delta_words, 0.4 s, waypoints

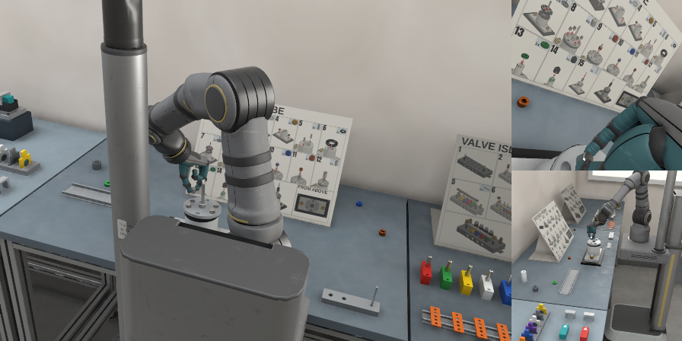R -93 595 970, 0 100 0, 80 0 60, 2, tips 13 30 104, 13 49 105, 6 38 52. Base. Camera 1592, 5 48 87, 100 -9 0

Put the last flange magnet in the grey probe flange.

R down 24 near 1 tipaway 1 close 2t500508497i501492498m500500500
